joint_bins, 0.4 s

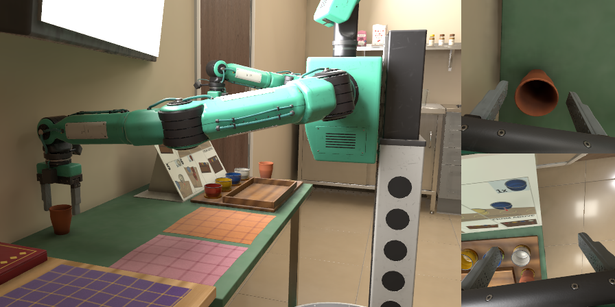R joints 89 57 -78 105 -87 101 -132, 564 -318 233, 0 0 -100, 0 -100 0, 110. L joints 78 42 -81 52 83 -85 -86, 745 457 69, 0 -1 -100, -99 10 0, 84. Torso joints 550. Base. Camera -3 1444 423, 27 -95 -17, -96 -28 1

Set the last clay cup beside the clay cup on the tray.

128 128 128 128 128 128 128 255 125 127 128 127 127 131 129 115 128 128 128 128
